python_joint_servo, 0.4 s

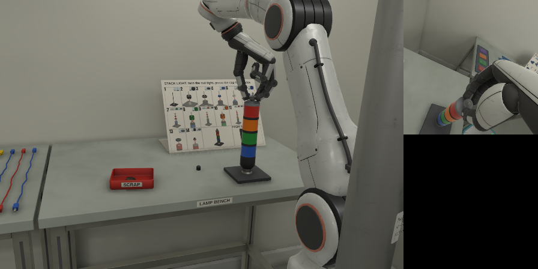R joints 16 24 64 -78 121 58, 587 -293 275, 2 -1 -100, -49 -87 -1, 17, tips 20 48 176, 33 87 177, 8 86 177, -14 60 79, -31 59 72. Torso joints 389. Camera -215 487 461, 77 -57 -28, -58 -81 4
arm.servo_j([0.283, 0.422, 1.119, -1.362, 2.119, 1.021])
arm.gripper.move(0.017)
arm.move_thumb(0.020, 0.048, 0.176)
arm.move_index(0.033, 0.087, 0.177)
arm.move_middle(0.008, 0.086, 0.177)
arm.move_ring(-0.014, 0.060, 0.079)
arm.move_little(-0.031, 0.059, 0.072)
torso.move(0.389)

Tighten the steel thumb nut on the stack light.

arm.servo_j([0.281, 0.433, 1.104, -1.377, 2.135, 0.992])
arm.gripper.move(0.022)
arm.move_thumb(0.021, 0.045, 0.176)
arm.move_index(0.033, 0.089, 0.178)
arm.move_middle(0.008, 0.088, 0.177)
arm.move_ring(-0.015, 0.061, 0.079)
arm.move_little(-0.030, 0.059, 0.072)
